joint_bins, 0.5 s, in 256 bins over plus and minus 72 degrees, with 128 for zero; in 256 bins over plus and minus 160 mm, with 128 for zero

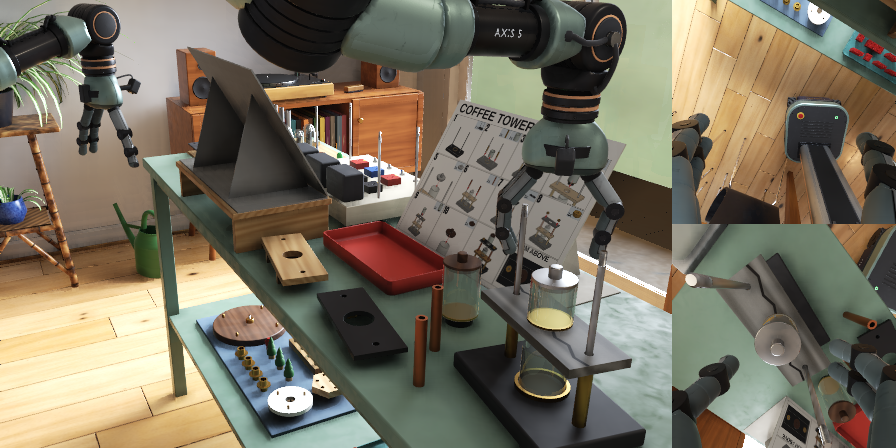R joints 11 52 65 51 -85 -134, 424 -616 220, -1 1 -100, -42 91 1, 81, tips 0 -50 145, 12 48 146, -12 48 146. L joints -4 0 110 0 -106 90, 390 238 194, 0 0 -100, 0 -100 0, 126, tips 0 75 145, 12 -74 147, -12 -74 147. Torso joints 941. Base. Camera -308 -890 525, 72 59 -36, 63 -77 0

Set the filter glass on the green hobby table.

136 119 109 118 137 117 155 128 131 128 128 126 128 128 126 128 128 128 128 128 128 128 255 128 128 128 128 128 128 128 128 128 128 128 128 128
